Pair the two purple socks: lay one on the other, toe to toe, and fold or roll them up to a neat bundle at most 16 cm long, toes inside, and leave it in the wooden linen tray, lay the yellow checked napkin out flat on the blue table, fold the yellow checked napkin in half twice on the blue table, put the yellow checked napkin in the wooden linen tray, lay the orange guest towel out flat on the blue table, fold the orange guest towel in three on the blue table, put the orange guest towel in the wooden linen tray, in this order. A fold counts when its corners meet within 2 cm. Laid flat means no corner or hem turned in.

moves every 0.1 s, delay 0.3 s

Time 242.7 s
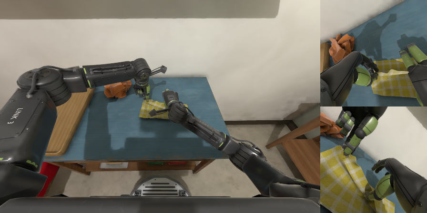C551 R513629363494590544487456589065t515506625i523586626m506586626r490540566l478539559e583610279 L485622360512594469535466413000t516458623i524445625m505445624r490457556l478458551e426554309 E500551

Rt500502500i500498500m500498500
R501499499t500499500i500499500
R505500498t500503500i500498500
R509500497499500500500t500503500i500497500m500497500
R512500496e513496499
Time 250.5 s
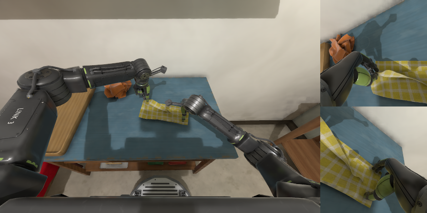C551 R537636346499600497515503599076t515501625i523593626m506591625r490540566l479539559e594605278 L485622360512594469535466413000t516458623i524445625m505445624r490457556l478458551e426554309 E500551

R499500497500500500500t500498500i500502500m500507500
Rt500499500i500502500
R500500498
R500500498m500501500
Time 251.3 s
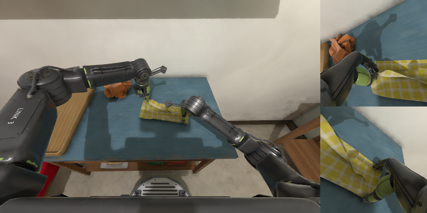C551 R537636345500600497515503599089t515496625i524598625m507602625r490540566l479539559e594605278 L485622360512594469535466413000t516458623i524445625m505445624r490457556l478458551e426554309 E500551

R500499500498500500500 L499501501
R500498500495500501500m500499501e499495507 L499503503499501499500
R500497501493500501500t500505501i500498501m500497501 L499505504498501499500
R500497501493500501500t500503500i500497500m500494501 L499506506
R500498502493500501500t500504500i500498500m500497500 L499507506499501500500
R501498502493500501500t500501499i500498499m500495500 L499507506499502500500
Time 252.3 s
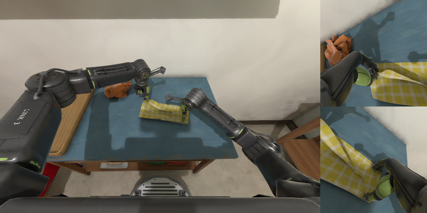C551 R537635346498599484515516597080t515500624i523595625m507597625r490540566l479539559e592603283 L485626364512593465532463413000t516458623i524445625m505445624r490457556l478458551e429557310 E500551

R500501502t500502499i501499499m500495500r500500501l500500501 L500507503499502500500
R500501501t500502500i501497500m500495500 L500507502500502500500
R500501500501500500500i500497500m500496500 L499507502500502500500
R500501499502500500500t500503500i500498500r500500499 L499506502499503499500e505501501
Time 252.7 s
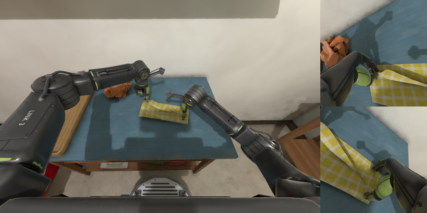C551 R537634347498598481515519597072t515505625i523592626m506592625r490540565l479539559e591602284 L484629366512592463530461413000t516458623i524445625m505445624r490457556l478458551e431560310 E500551

R500502499502500500500t500509500i500496500m500496500r500500497l500500498 L499505501
R500501498502500500500t500501500i500499500m500498500r500500499l500500499 L500504501499502500500
R500501498502500500500t500497500i500499500m499500500r500500501l500500501
Rm500502500l500500501
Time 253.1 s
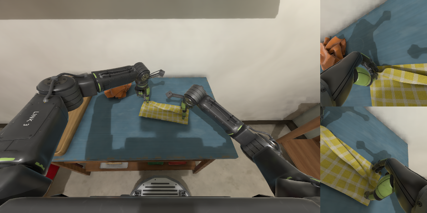C551 R537635348497599483515517597064t515509625i523588625m506587625r490540565l479539559e592602283 L484633367512592462526460412000t516458623i524445625m505445624r490457556l478458551e432561310 E500551

hold
Ri501499500
hold
hold
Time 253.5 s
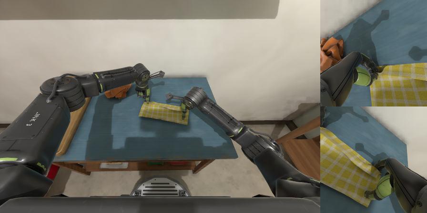C551 R538636348497599485515515598066t515506625i524587625m507587625r490540566l479539560e592603282 L484634367511591461526459412000t516458623i524445625m505445624r490457556l478458551e433562310 E500551

hold
R499501498502500499500
R499502498505500499500
R500502498506500499500
R500502498506500499500m499502501
R499502498505500499500
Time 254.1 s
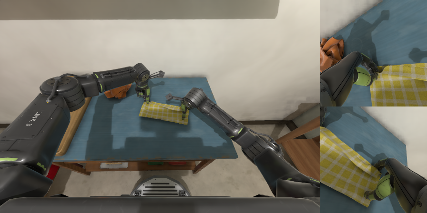C551 R537636348498599490515510598066t515506625i524587625m507587625r490540566l479539560e593603281 L484634367511591461526459412000t516458623i524445625m505445624r490457556l478458551e433561310 E500551

R499501498504500499500
R500501499502500500500
Rt500499500i500502500m500503500
hold
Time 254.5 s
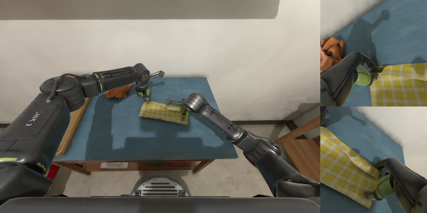C551 R537637348500600496515504599066t515506625i524587625m506587625r490540566l479539560e594605279 L484634367511591461526459412000t516458623i524445625m505445624r490457556l478458551e433561310 E500551

R500501498t500498500i499503500m501505500
R500500497m501505500
R500500497t500497500i500502500m501506500
R500500498
R500500498t500497500i500502500m500505501
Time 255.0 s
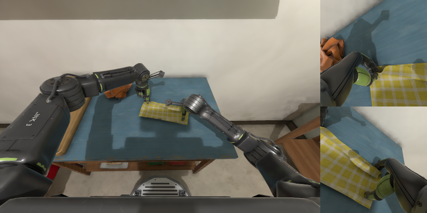C551 R537637347499600497515503599069t515505625i524589625m506589625r490540566l479539560e594605279 L484634367511591461526459412000t516458623i524445625m505445624r490457556l478458551e433562310 E500551

Rm500505501
R499500498t500498500i500502500m500505501
R499500498500500500500
Rm500503500
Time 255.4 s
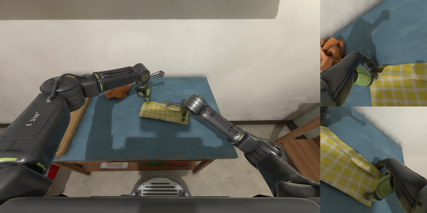C551 R537637347499600497515503599075t515502625i524591625m507593625r490540566l479539560e594605279 L484634367511591461526459412000t516458623i524445625m505445624r490457556l478458551e433562310 E500551

hold
R500500499500500500500t500505500i500497500m500497500r500500499l500500499
R500499498502500500500t500508500i500496500m500495500r500500497l501500497
R500498498505500499500r500500498l501500498
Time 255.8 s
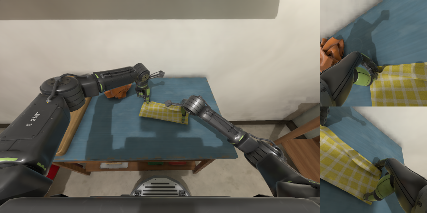C551 R537637346500600497516503599079t515500625i524593625m507596625r490540566l479539560e594605278 L484634367511591461526459412000t516458623i524445625m505445624r490457556l478458551e433562310 E500551

R500497500505500499500t500501500i500501500m500499500
R500497502503500500500t500494500i500505500m500503500r500500501l500500501
R500497503502500500500t500485500i500512500m500510500r500500502l500500502
R501498504502500499500t500492500i500505500m500504500
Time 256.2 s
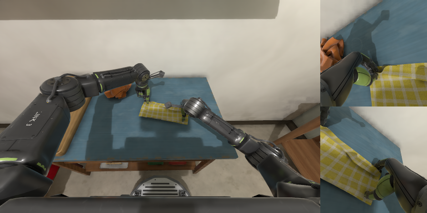C551 R537636346501600502516498599068t515507625i524589625m507592625r490540564l479539557e595606277 L484634367511591461526459412000t516458623i524445625m505445624r490457556l478458551e433561310 E500551

R500497504503500499500t500487498i500508499m500511500
R500497503504500500500i500506499
R500496501505500500500i500505499
R500496498507500499500i500503499
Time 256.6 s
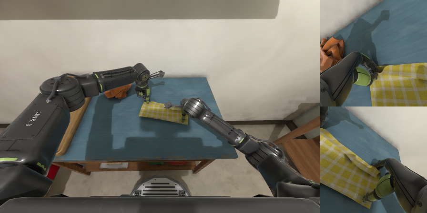C551 R538636348501600506516494599089t515495625i524599626m507600626r490540566l479539559e595605277 L484634367511591461526459412000t516458623i524445625m505445624r490457556l478458551e433561310 E500551

R500494497509500498500
R499494497509500498500
R499496497506500499500
hold
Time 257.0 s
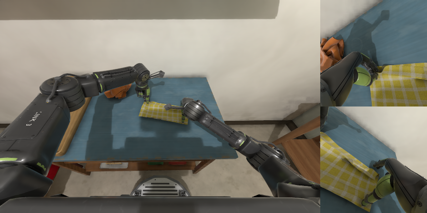C551 R538634349503599516515484598096t515488623i524605624m507606625r490540566l479539559e596606275 L484634367511591461526459412000t516458623i524445625m505445624r490457556l478458551e433561310 E500551

hold
hold
R500496501498500501500t500501501i500499501m500498500
R500493501495500501500t500501500i500496501m499500500
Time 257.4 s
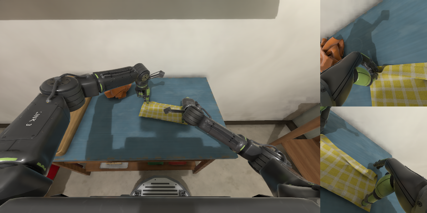C551 R538634348503598521515479597096t515488623i524606624m507606625r490540566l479539559e596607274 L484634367511591461526459412000t516458623i524445625m505445624r490457556l478458551e433561310 E500551

R500493502494500501500t500505502i500493502m500497500e499495512
R499494502495500501500t500507502i500497501m500496500
R500496504496500500500t500507501i500500499
R501497506497500500500t500511501i500496499m500490500
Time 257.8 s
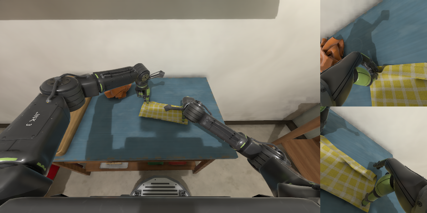C551 R538631349502599515515485598096t515489623i524599626m506605625r490540566l479539559e596605277 L484634367511591461526459412000t516458623i524445625m505445624r490457556l478458551e433561310 E500551

R502499508497500501500t500510500i500494499m500488500
R503500510497500501500m500488500
R503501510498500500500t500504499i500494499m500489500
R502501507498500500500t500507500i500491500m500495500
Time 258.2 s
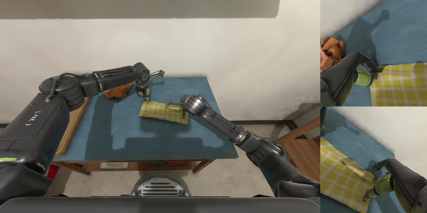C551 R538630351501600510516490598076t515502626i523593627m506595625r490540566l479539559e595603279 L484633367511591461526459412000t516458623i524445625m505445624r490457556l478458551e432561310 E500551

R501502504t500503500i500491500m500495500
R500504503499500500500i500497500m500496500
R500505502498500500500t500501500i500497500
R500506501t500502500i500497500m500497500
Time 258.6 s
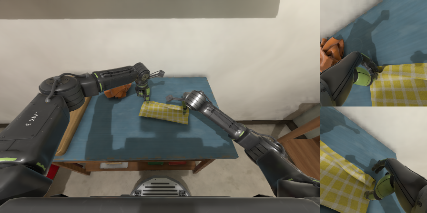C551 R539631355501600507516493599061t515508625i524584626m506585625r490540566l479539559e594602281 L484634367511591461526459412000t516458623i524445625m505445624r490457556l478458551e432561310 E500551

R500505501499500501500t500503500
R500504500499500501500i500496500m500496500
Rt500503500
R500500499t500509500i500495500m500495500
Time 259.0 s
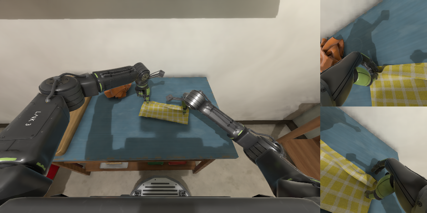C551 R539634356500600504516496599055t515510625i523580626m506581626r490540566l479539559e593603281 L484633367511591461526459412000t516458623i524445625m505445624r490457556l478458551e432561310 E500551

R500499499501500499500t500503499i500498499m500498499
R500499500t500507499i500494499m500495499r500500498l500500498
R500499500501500500500m500495500r500500501l500500501
R500499499502500500500t500509500i500496500r500500501l500500501
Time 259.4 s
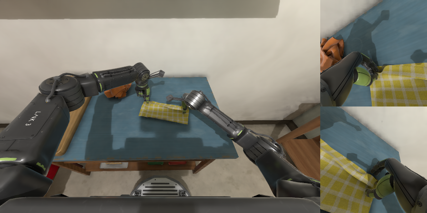C551 R539635356501600504516496599045t515516625i523576626m506576625r490540566l479539559e593603281 L484633367511591461526459412000t516458623i524445625m505445624r490457556l478458551e432561310 E500551

R500499499t500504500i500496500m500496500
R499499499501500500500t500503500m500495500
R499499500501500500500t500503500i500496500m500495500
Rt500508500i500496500m500496500
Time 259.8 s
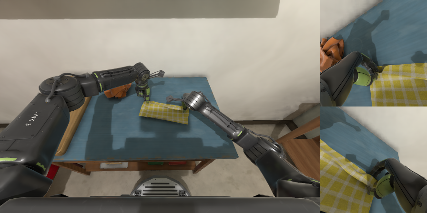C551 R539635356501600506516494599033t515523624i523571625m506571625r490540566l479539560e594603281 L484633367511591461526459412000t516458623i524445625m505445624r490457556l478458551e432561310 E500551

R500499499501500500500t500503500m500495500
Rt500504500i500496500m500495500
R500499499502500499500t500503500i500496500m500495500
Rt500509500m500495500
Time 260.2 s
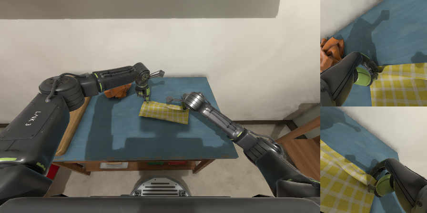C551 R539635356501600507516493599022t515528624i523566625m506565625r490540566l479539560e594603280 L484633367511591461526459412000t516458623i524445625m505445624r490457556l478458551e432561310 E500551

R500499499502500500500t500504500i500496500m500495500
R500498499502500500500t500504500i500496500
Rt500503500i500496500
Rt500502500i500500499
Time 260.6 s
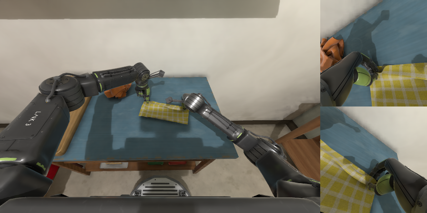C551 R539635356501600510516490598010t515534624i524561625m506558625r490540566l479539560e594604280 L484633367511591461526459412000t516458623i524445625m505445624r490457556l478458551e432561310 E500551

Rt500508497i499497499m500495498r500500498l500500498
Rt501514495i499494498m500492497r500500497
Rt501514495l501500497
Ri499495499m499495498r500500497l501501497
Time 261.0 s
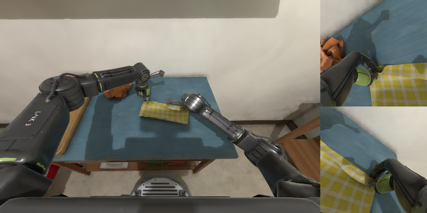C551 R539635356502599510515490598001t515539623i523558624m506554624r490540565l479539559e594604280 L484633367511591461526459412000t516458623i524445625m505445624r490457556l478458551e432561310 E500551

Rt501507497m499495498r500500497
Rt500505498i500498499m499496498r500500497l500500498
Rt501507498i500497499m500495498r500500497l500500498 Lt501489496i498507498m500505498
Rt501509497i500496499l500500498
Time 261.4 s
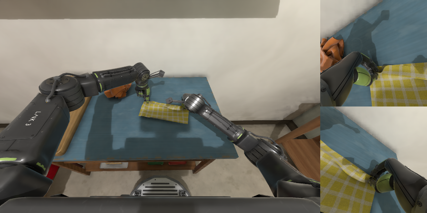C551 R539635356502599510515490598000t516543622i522554624m506552624r490540561l479540555e594604280 L484633367511591461526459412000t516458623i524445625m505445624r490457556l478458551e432561310 E500551

Rr500501497l500501498 Lt501488495m500506497
Rt501510496m500493497l500501498 Lt501487495i499508497
Ri499495498l500501498
R500496499497499500500r500501498 L499496498
R500492498493498501500l500501499 L499494496501500500500
R500489498492498501500r499501499 L499491495
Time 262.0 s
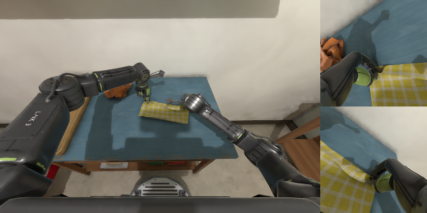C551 R539635356502599510515490598000t516544622i523554624m507552624r490541557l479541552e594604280 L484633367511591461526459412000t516458623i524445625m506446624r490457556l478458551e432561310 E500551

R500489497492498501500r499502499 L500491495501500500500
R500488497492499501500 L500490495501500500500
R499489496492499501500 L499491495501500500500
R499490497492498501500 L499492496501500500500
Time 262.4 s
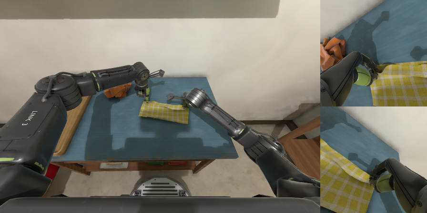C551 R539631355500600498512502599000t516544622i523553624m507552624r490543556l478542551e594601283 L484630365511592462526460412000t516458623i524445625m506446624r490457556l478458551e430559310 E500551

R500492498492498501500 L500494496501500501500
R500495499 L500496497
hold
hold
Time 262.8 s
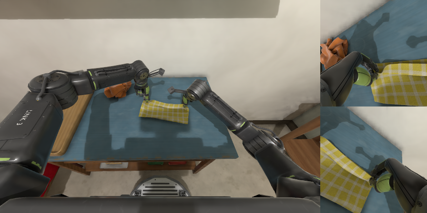C551 R539627354499599487510514599000t516544622i523553624m507552624r490543556l478542551e592599286 L484628364510592463526462411000t516458623i524445625m506446624r490457556l478458551e428558310 E500551

hold
hold
hold
R499499499
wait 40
R499494494499500500500 L499493495502501500500
R499489489497500500500e503495503 L498488491503502500500
R499485486497500500500 L498484488503502500500
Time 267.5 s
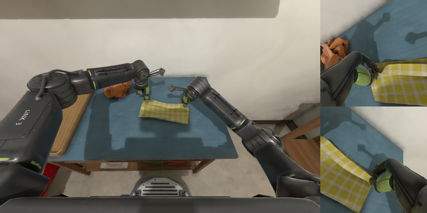C551 R539627354499599486510514599000t516544622i523553624m507552624r490543556l478542551e592599287 L484628364510592463526462411000t516458623i524445625m506446624r490457556l478458551e428558310 E500551

R498484485497500500500 L498484486503501501500
R498487484497500500500 L498485485503501501500e489487497
R498490484497499501500 L498487486503502501500
R498494484497500501500 L498491486502502500500
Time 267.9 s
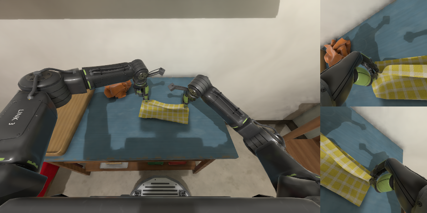C551 R539623349498599483510517598000t516544622i523553624m507552624r490543556l478542551e593597288 L484623361509594467524466409000t516458623i524445625m506446624r490457556l478458551e423554308 E500551

R498496485498500500500 L498493486502501500500
R498498485498500500500 L499495486502501500500
R498498484 L499496486502501501500
R498499485499500500500 L499497486502501501500
